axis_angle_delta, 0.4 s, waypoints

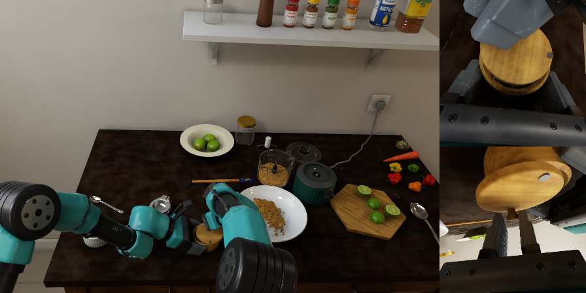R 755 -57 75, 37 53 -76, -76 64 7, 19. L 711 -31 25, 36 -78 -52, -91 -42 0, 82. Camera 19 -235 949, 77 17 -61, 27 -96 6

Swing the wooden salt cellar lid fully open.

right position: 0.0 -3.0 -0.2; rotation: -0.23 0.30 -0.93 25.5
left position: 0.0 0.0 0.0; rotation: 0.57 -0.81 -0.17 0.1; gripper: 7.3
